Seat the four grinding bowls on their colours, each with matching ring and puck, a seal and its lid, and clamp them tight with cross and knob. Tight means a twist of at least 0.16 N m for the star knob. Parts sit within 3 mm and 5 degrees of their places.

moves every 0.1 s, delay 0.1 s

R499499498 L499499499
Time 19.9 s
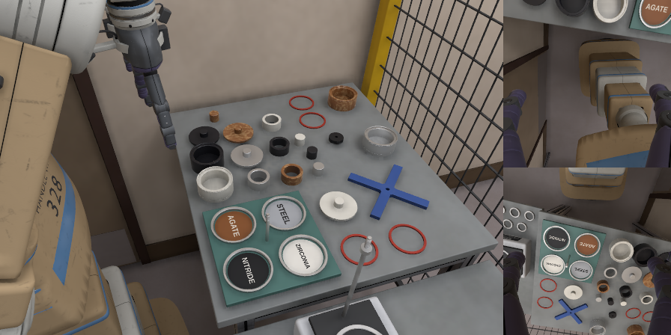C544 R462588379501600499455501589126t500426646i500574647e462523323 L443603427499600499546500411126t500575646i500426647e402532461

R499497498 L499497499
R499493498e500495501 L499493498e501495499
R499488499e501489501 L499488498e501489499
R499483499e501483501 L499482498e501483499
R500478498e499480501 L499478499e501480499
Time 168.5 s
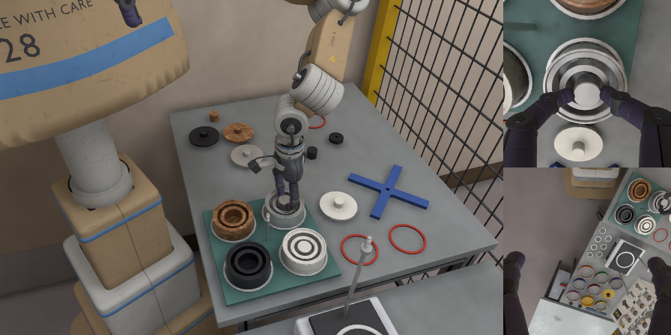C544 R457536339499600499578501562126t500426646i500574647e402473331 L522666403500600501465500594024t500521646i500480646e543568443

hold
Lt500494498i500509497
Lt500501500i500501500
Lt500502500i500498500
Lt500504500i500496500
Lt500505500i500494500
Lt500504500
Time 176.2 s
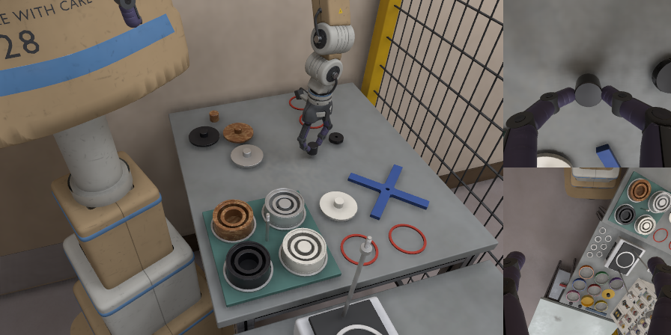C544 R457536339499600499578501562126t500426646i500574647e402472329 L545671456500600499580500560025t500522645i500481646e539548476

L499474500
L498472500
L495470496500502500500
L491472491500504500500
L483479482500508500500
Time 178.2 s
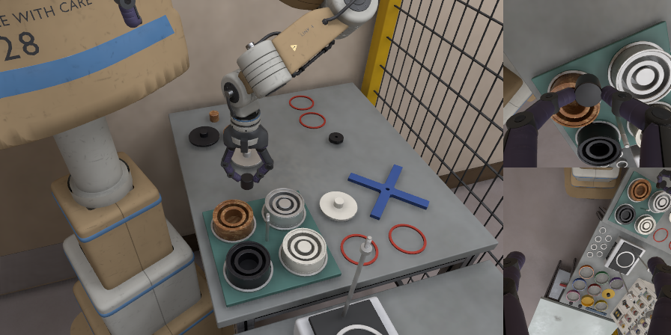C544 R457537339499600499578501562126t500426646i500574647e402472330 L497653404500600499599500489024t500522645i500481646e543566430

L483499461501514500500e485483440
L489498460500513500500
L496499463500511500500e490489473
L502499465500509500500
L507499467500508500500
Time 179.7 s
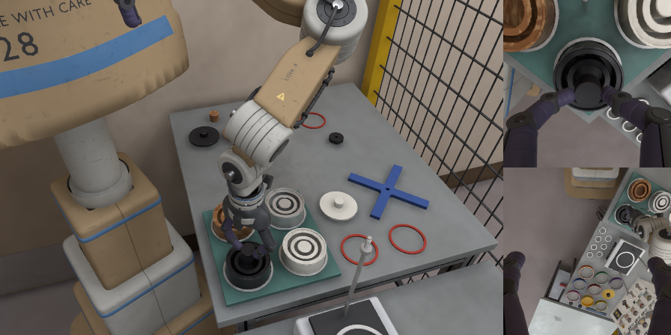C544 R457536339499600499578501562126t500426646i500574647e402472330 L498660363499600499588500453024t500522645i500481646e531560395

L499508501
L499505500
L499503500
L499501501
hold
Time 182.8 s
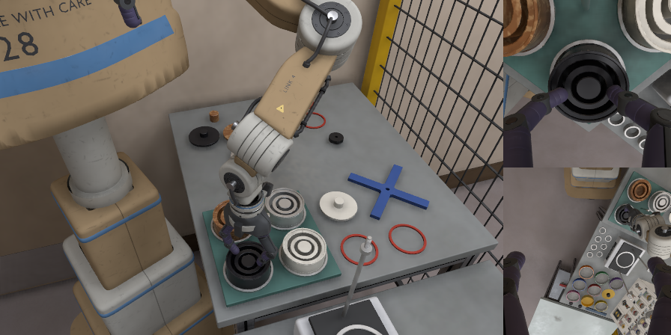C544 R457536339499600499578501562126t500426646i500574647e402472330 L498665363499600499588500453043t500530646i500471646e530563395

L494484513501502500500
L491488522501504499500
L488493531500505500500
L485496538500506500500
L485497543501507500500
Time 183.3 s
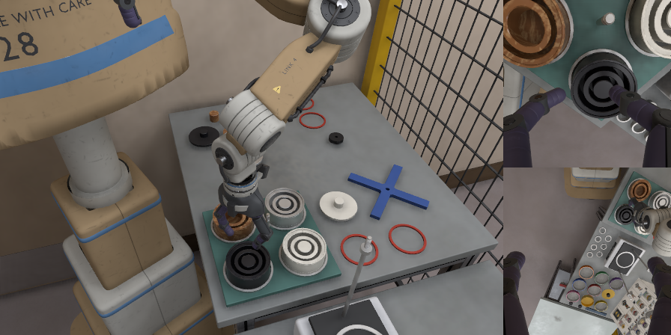C544 R457536339499600499578501562126t500426646i500574647e402472330 L495659371500600499586500449045t500531646i500469646e533560398

L486497546501508500500
L489498550500508500500
L493499550500507500500
L496500549501505500500
L499501550501505500500
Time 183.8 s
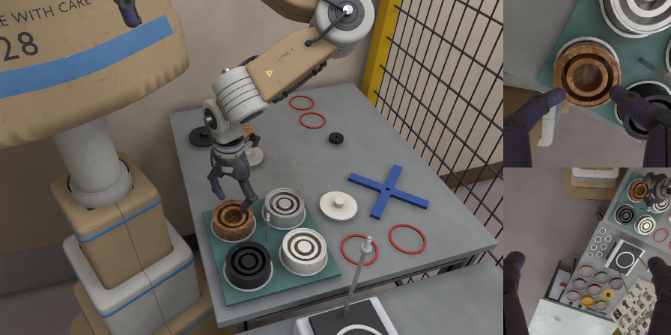C544 R457536339499600499578501562126t500426646i500574647e402472330 L489658395499600499578500438045t500531646i500469646e537564408

L502501550500505500500
L504500550500504500500
L506500551500504500500e511498573
L507500551500504500500
L506500550500504500500
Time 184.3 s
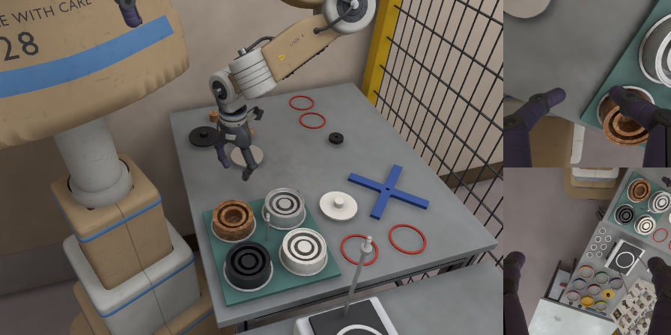C544 R457537339499600499578501562126t500426646i500574647e402472330 L491659421499600500573500432045t500531646i500469646e543567434

L505499549500504500500e488473590
L503499548499504500500
L502499549498504500500
L496501548498504500500
L491502549498504499500e485491528
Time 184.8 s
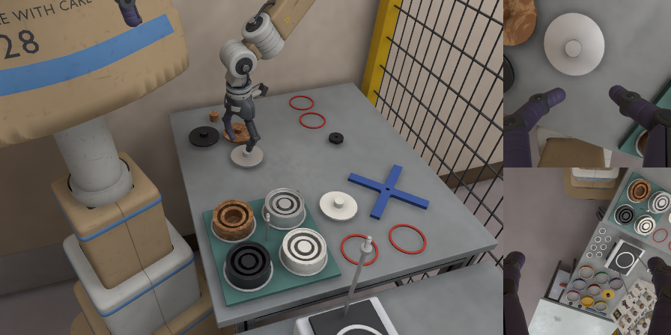C544 R457536339499600499578501562126t500426646i500574647e402472329 L493659448499600501568502427046t500531646i500469646e538555473

L484503549498503499500
L479504548499503499500
L477504544e484514513
L476503541499502500500
L478502537499502500500
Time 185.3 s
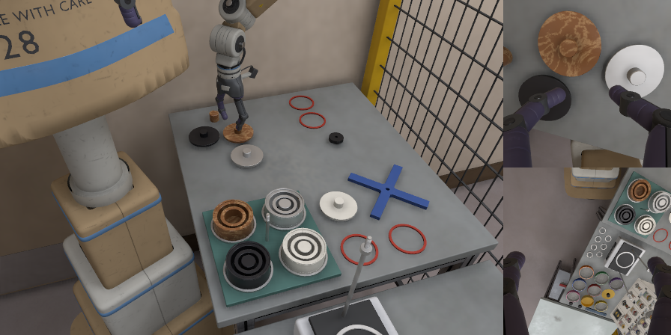C544 R457537339499600499578501562126t500426646i500574647e402472330 L486662473499600500564501423046t500531646i500469646e531557483

L479501534499502499500e483511511
L481501533500502499500
L483502532
L485503528500501500500
L486503524500501500500
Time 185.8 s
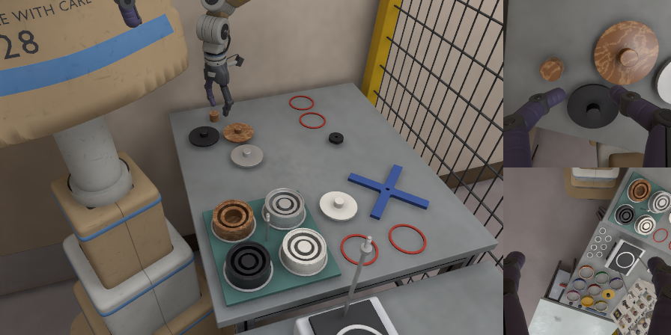C544 R457537339499600499578501562126t500426646i500574647e402472330 L476663491499600500561500421046t500531646i500469646e522562489

L488506519
L490509514
L495511509
L497511505501501500500
L498508502
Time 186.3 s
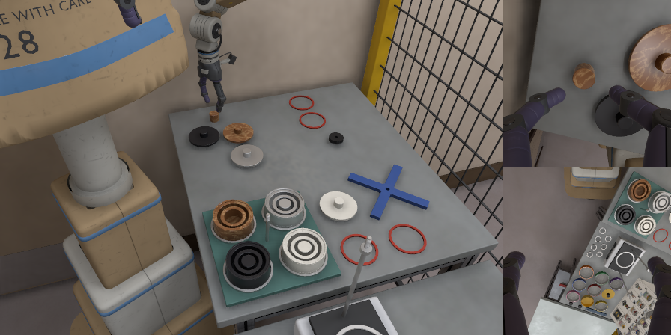C544 R457537339499600499578501562126t500426646i500574647e402472330 L471667501499600499561500420046t500531646i500469646e516567491

L499505500
hold
L499500500
hold
hold
hold
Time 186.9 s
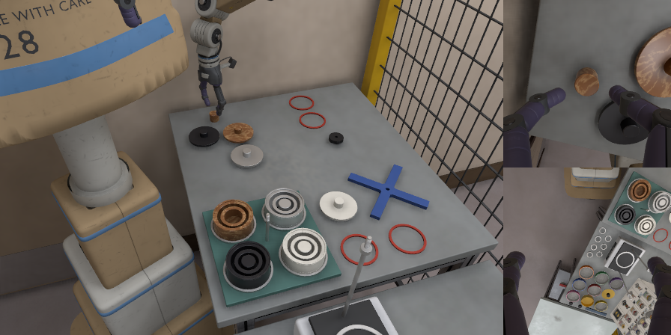C544 R457537339499600499578501562126t500426646i500574647e403472330 L471670501499600500560500420046t500531646i500469646e515569490

hold
hold
L500499499
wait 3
L499502501
L499505501
L499509500
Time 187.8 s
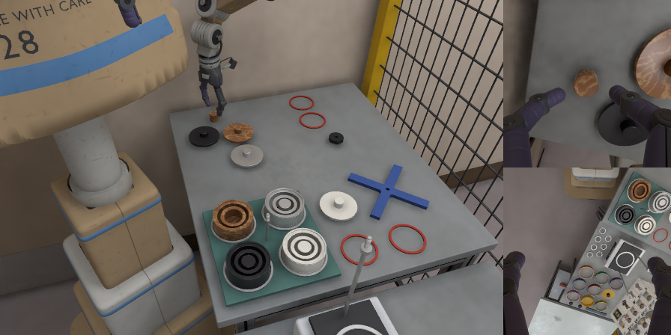C544 R457537339499600499578501562126t500426646i500574647e403472330 L472671501499600500560500420046t500531646i500469646e515569490

L499510500
L499509500
L499505500
L499502499
hold
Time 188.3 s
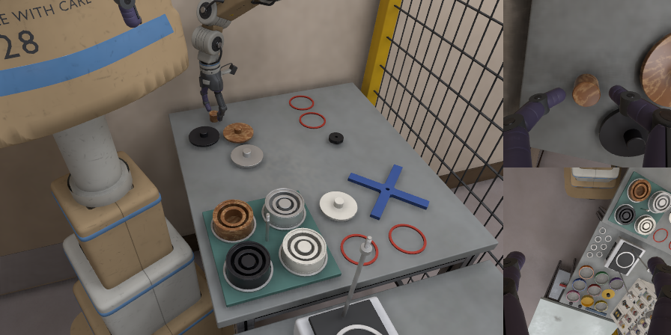C544 R457537339499600499578501562126t500426646i500574647e403472330 L472676501499600500560500420046t500531646i500469646e514572489

L499499500
hold
hold
hold
L498498501
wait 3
Lt500495500i500505500
hold
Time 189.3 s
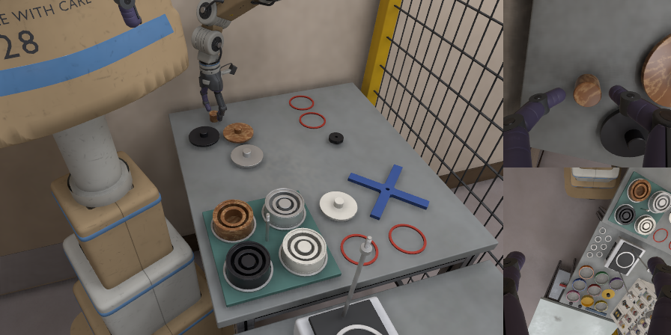C544 R457537339499600499578501562126t500426646i500574647e403472330 L471676502499600500560500420045t500531646i500469646e514572489

Lt500495500
Lt500495500i500505500
Lt500495500i500505500
Lt500495500
Lt500495500i500505500
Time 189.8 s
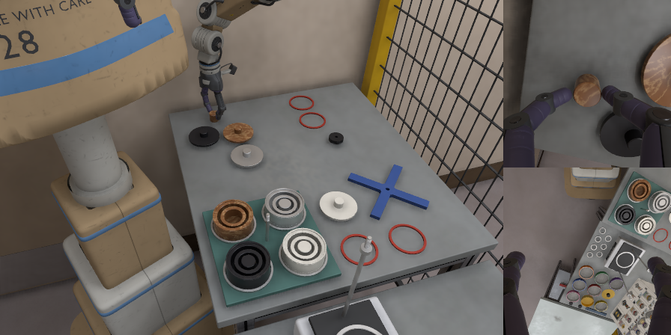C544 R457537339499600499578501562126t500426646i500574647e403472330 L471676502499600500560500420030t500523646i500477646e514572489

Lt500498500i500505500
Lt500498499i500504499
Lt500494498i500510497
Lt500489496i500515494
Li500515494
Lt500488496i500516495
L499497500
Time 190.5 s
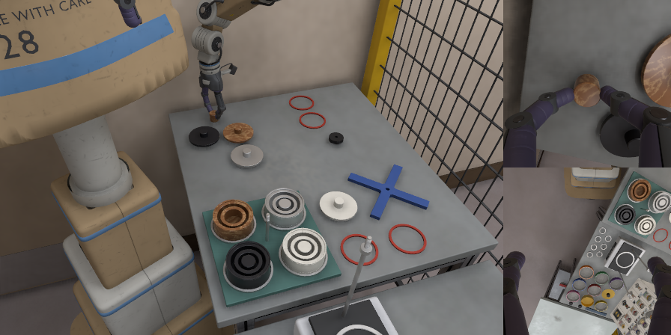C544 R457537339499600499578501562126t500426646i500574647e403472330 L471676502499600500560500420025t500521646i500480646e514572489

L498495500
L498491500i500516494
L499487500
L499483500
L500480500
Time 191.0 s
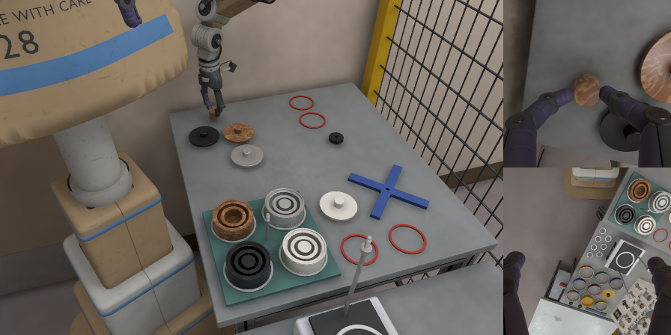C544 R457537339499600499578501562126t500426646i500574647e402472330 L471673502499600500560501420024t500520646i500479646e515570490

L501479497
L504477491499499499500
L507482482499497499500
L510489473500496500500
L513495467500496500500
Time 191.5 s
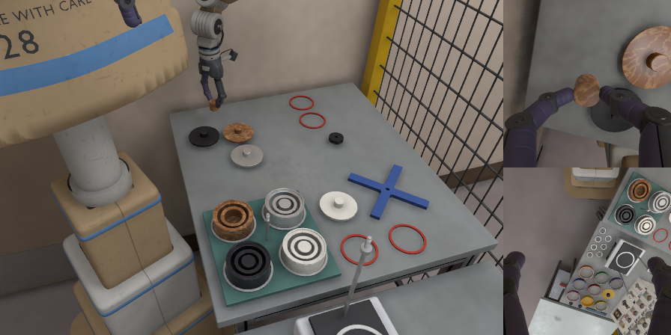C544 R457536339499600499578501562126t500426646i500574647e402472330 L473663498500600500561500421024t500520646i500479646e519564491

L517497463499495500500
L519498460499494500500
L519498458500494500500
L518497458500495500500
L519497457499494500500
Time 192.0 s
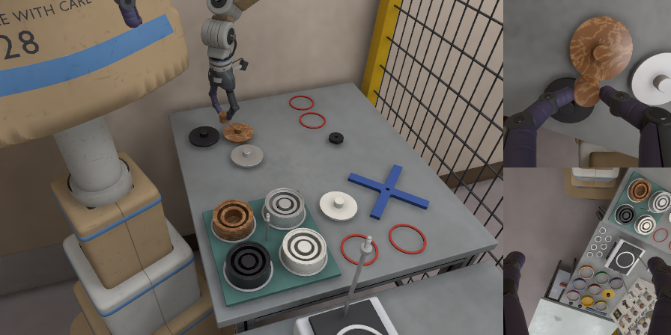C544 R457537339499600499578501562126t500426646i500574647e403472330 L482662479500600500568500427024t500520646i500479646e527558487

L519496457499494500500
L517496458500494500500
L516495456500494501500
L514495456500493501500
L511494456500493501500
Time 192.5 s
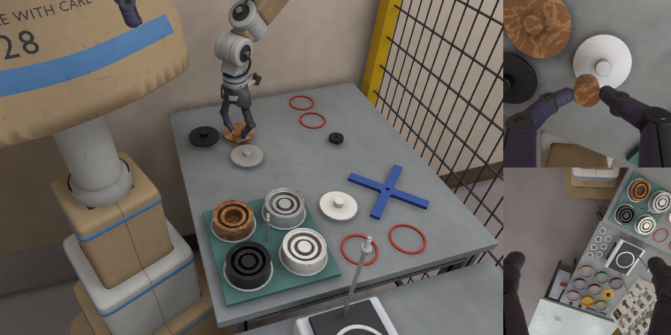C544 R457537339499600499578501562126t500426646i500574647e402472330 L492660456500600499576500435024t500520646i500479646e533554482

L507494456500493500500
L504494456501492500500
L502494455501492500500
L501495457501492500500
L497496458501492500500e508526437
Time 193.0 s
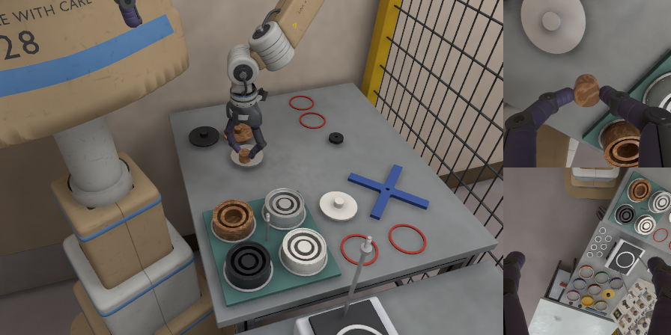C544 R457537339499600499578501562126t500426646i500574647e402472330 L497657432499600498584500446024t500520646i500480646e539563466

L495497461502492500500e506518433
L495497463502492500500e505508436
L494498466501493500500e502500443
L492498467501494500500e500496445
L491498470501494500500e498493450
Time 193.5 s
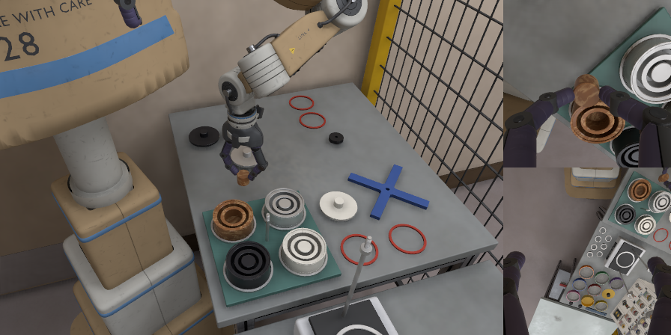C544 R457537339499600499578501562126t500426646i500574647e402472330 L496656411499600499591500458024t500520646i500480646e541570436

L491498472501495500500e495492456
L491498474500496500500e494492462
L490499476500496500500e493492466
L491503480500496500500
L493508485
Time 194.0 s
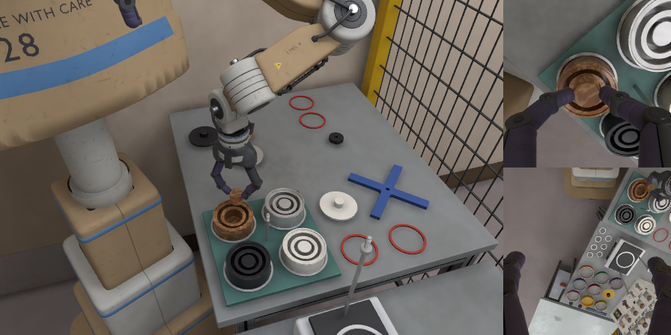C544 R457537339499600499578501562126t500426646i500574647e402472330 L492656397500600499594500466024t500520646i500480646e539567414

L495511491500499500500
L497512496500499500500
L498511499
L499509500
L498507501
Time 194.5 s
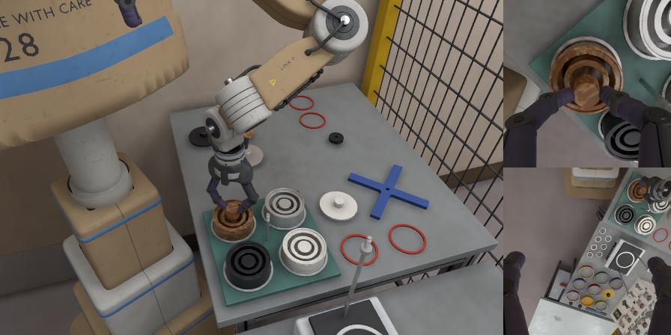C544 R457536339499600499578501562126t500426646i500574647e402472330 L490662392500600500595500469024t500520646i500480646e536570411

L498505501
L499502500
hold
hold
hold
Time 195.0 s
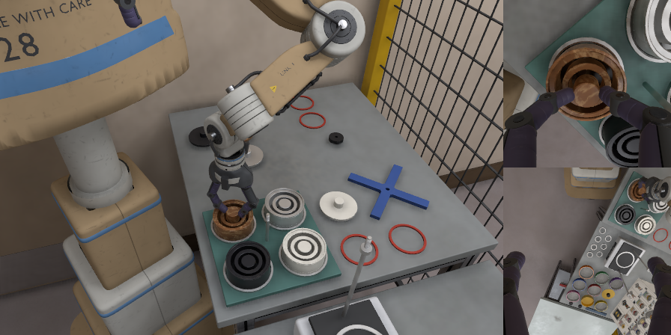C544 R457536339499600499578501562126t500426646i500574647e402472330 L490665392500600499595500469024t500520646i500480646e535572412

hold
hold
L498499501
hold
hold
L498498500
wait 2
L499499500
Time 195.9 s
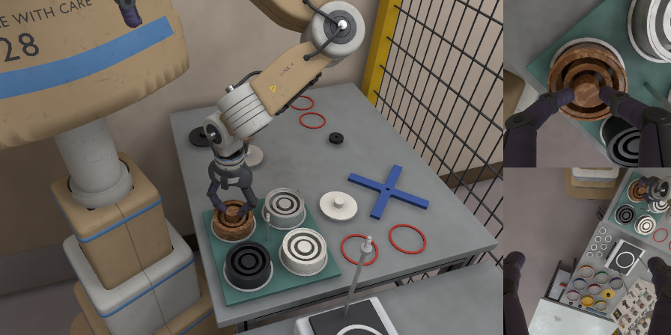C544 R457537339499600499578501562126t500426646i500574647e402472330 L490665392500600499595500469024t500520646i500480646e535572412

L499500500
L499501501
L498501501
L498501501
hold
L499499500
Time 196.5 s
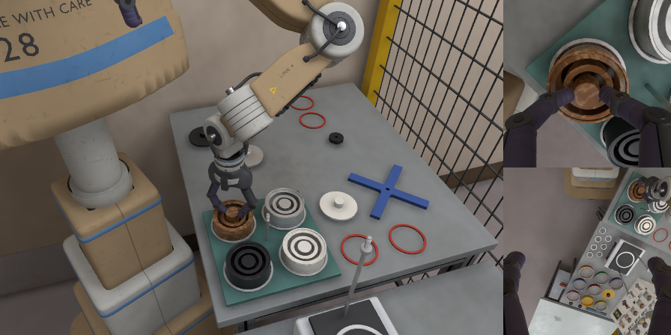C544 R457536339499600499578501562126t500426646i500574647e402472330 L490666392500600499595500469024t500520646i500480646e535572413

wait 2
Lt500494498i500508498
Lt500499500i500501500
Lt500502500i500498500
Lt500504500i500496500
Lt500506500i500495500
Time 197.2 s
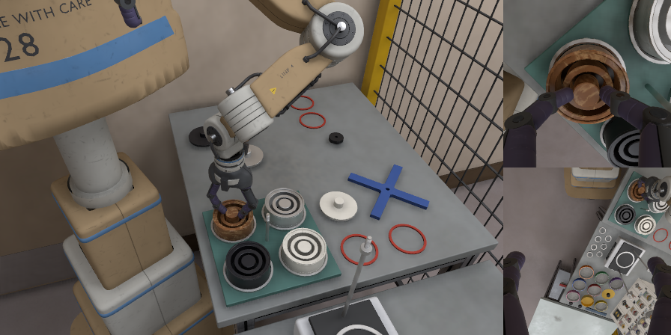C544 R457536339499600499578501562126t500426646i500574647e402472330 L490666392500600499595500469026t500521646i500478647e535572413

Lt500506500i500495500
Lt500504500i500497500
Lt500501500
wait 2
L499496500
L499492501e502493496
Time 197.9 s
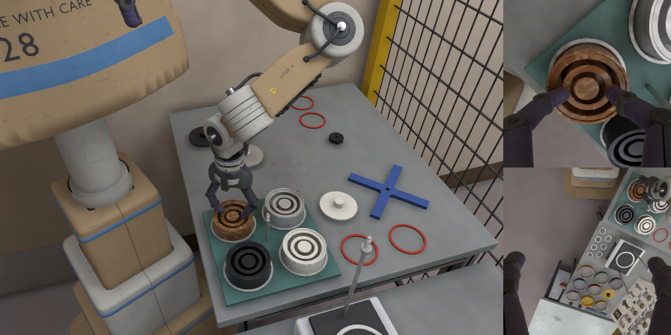C544 R457537339499600499578501562126t500426646i500574647e402472330 L490666392500600499595500469038t500527646i500473647e535572413

L500487502
L501484504
L504485512500497500500
L508490520500495500500
L512494528500493500500
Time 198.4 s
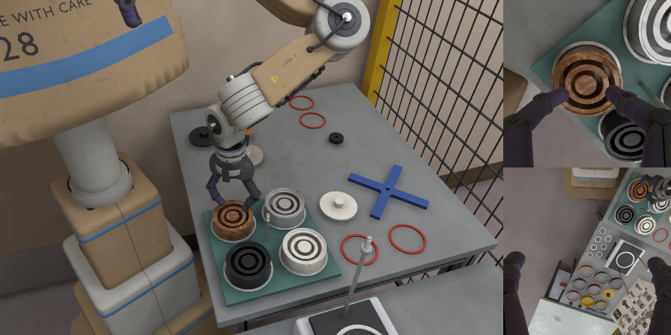C544 R457537339499600499578501562126t500426646i500574647e402472330 L491660394499600499595500470038t500527646i500473647e537568413

L514497533501493500500
L517498538500492500500
L518499541500491500500
L517498540500491499500
L515498537500492499500
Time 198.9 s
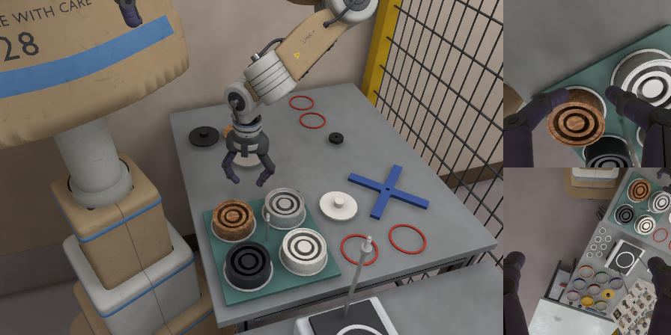C544 R458536339499600499578501562126t500426646i500574647e402472330 L500659412499600499599500484038t500527646i500473647e544565436

L513498534500492500500
L512497531500493500500
L510497526500494500500
L509497522500495500500
L508498517499496500500
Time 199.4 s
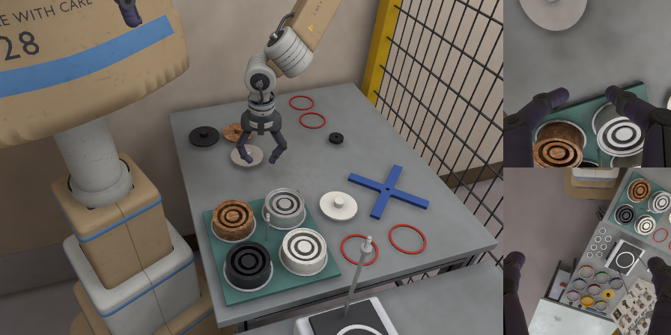C544 R457536339499600499578501562126t500426646i500574647e402472330 L507659429500600500600500497038t500527646i500473647e544556460

L506498514499496500500
L503498510500497500500
L502498507
hold
L499499501
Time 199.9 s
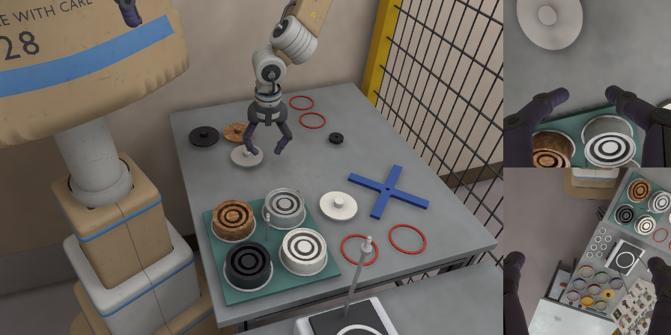C544 R457536339499600499578501562126t500426646i500574647e402472330 L511658436500600499600500503038t500527646i500473647e542551469

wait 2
Lt500501500
Lt500507502i500493502
Lt500522504i500478504
Lt500536502i500463502
Lt500540498i500460498
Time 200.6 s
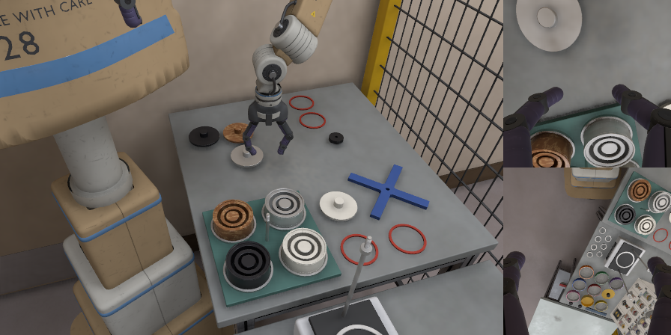C544 R457536339499600499578501562126t500426646i500574647e402472330 L511658436500600499600500503063t500541649i500461650e542551469

Lt500527496
hold
hold
hold
hold
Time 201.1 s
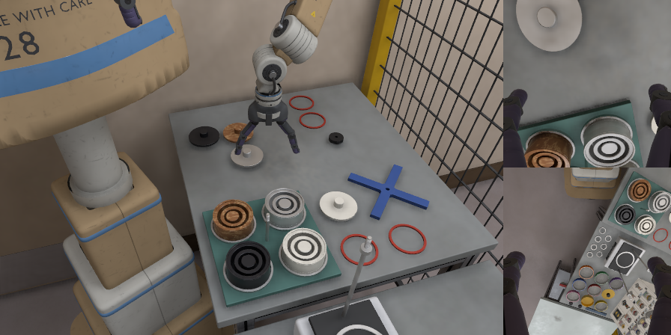C544 R457536339499600499578501562126t500426646i500574647e402472330 L511658436500600499600500503126t500574646i500427647e542551469

L500499504500499500500t500495500i500505500
L501500507500497500500t500487500i500511500
L504500512500496500500i500511500
L507500515500495500500t500490499i500510499
L509500520500493500500t500493499i500510499
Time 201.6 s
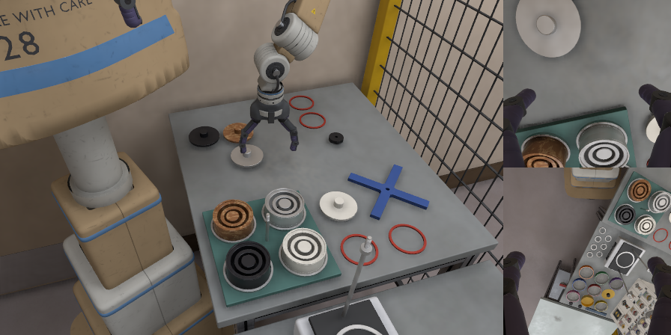C544 R457536339499600499578501562126t500426646i500574647e402472330 L513659440500600500600500507108t500562646i500438647e541550471

L511501525500492500500t500495500i500511500
L513502529500491500500t500495500i500512500
L514502531499490500500t500494500i500512498
L515503532499489499500t500493500i500512494
L515503533500489499500t500492500i500512488
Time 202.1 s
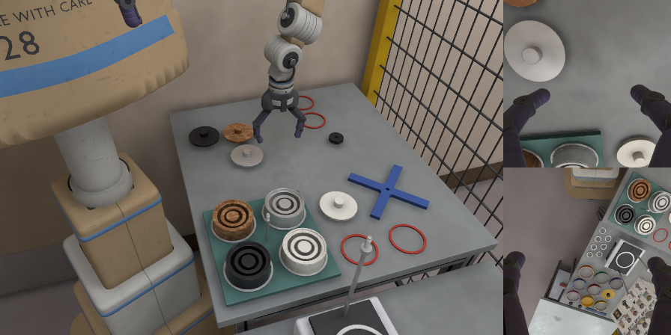C544 R457536339499600499578501562126t500426646i500574647e402472330 L520661453500600499597501523082t500553646i500454646e537543480

L515503533500489500500t500492499i500513486
L515502533500489500500t500492496i500511489
L515502532500489500500t500492493i500511494
L516503532500489499500t500491490i500510498
L516503532500489499500t500488488i500512500
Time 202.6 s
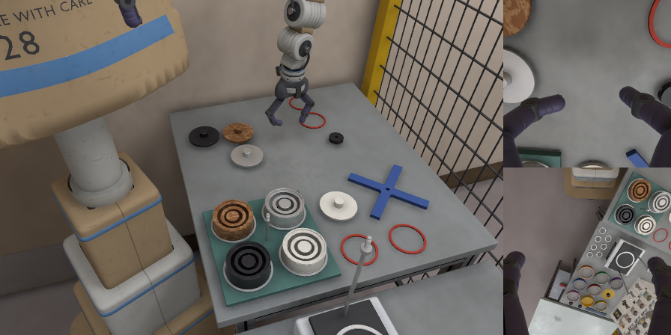C544 R457536339499600499578501562126t500426646i500574647e402472330 L529663470500600499591501542051t500540641i500473631e535537485

L516503532500489500500t500490491i500505500
L516505530500490500500t500492495i500505500
L514508528500492500500t500495498i500503500
L512511524500494499500t500495500
L509513518500496499500t500495500
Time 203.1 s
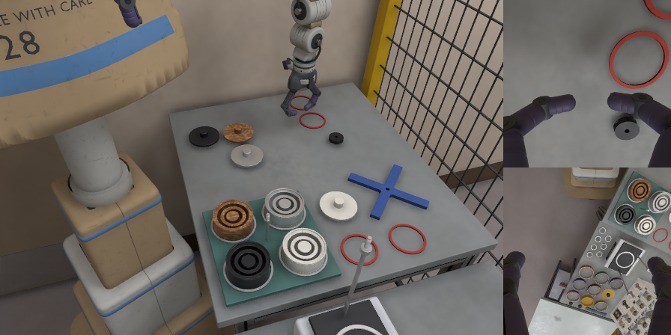C544 R457536339499600499578501562126t500426646i500574647e402472330 L538667486500600499582501557028t500527630i500482631e535539484

L506514514t500493500
L505513510501498500500
L503511507t500496500
L503509505500500499500t500501499i500502499
L502506504t500499499i500505498
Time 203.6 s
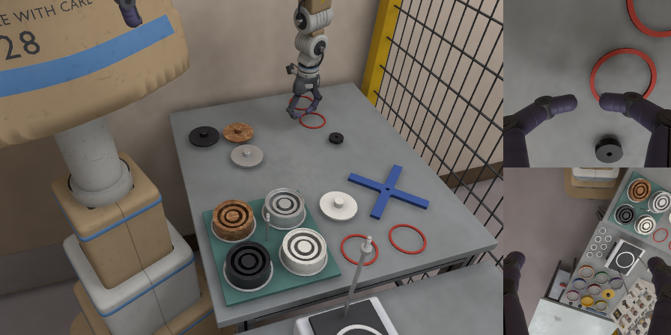C544 R457536339499600499578501562126t500426646i500574647e402472330 L542674492500600500580501560020t500519630i500483631e536548480

L501504502t500500499i500501499
L500501501t500497499i500503498
Lt500498501i500497501
hold
hold
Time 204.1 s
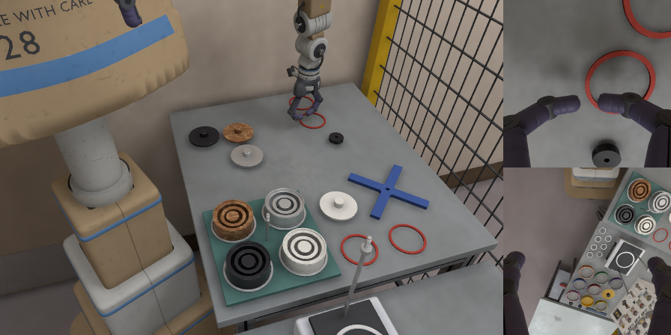C544 R457536339499600499578501562126t500426646i500574647e402472330 L543676493500600499580500560016t500518629i500485629e536551479

L499501500
L499504500
L498506500
L498506500
L499506499e497509499
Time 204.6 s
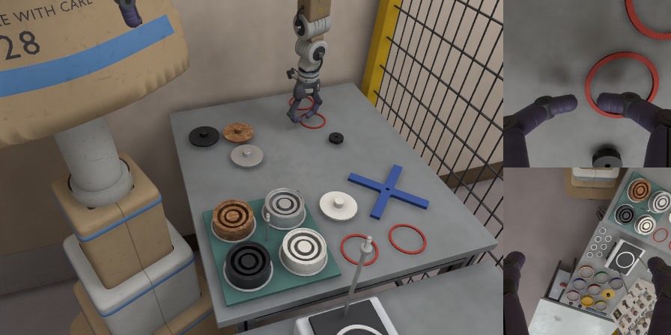C544 R457536339499600499578501562126t500426646i500574647e402472330 L542679493500600499580500560018t500518630i500483630e536553479

L499506500
L498505500
L498505500
L499503500
L498502500
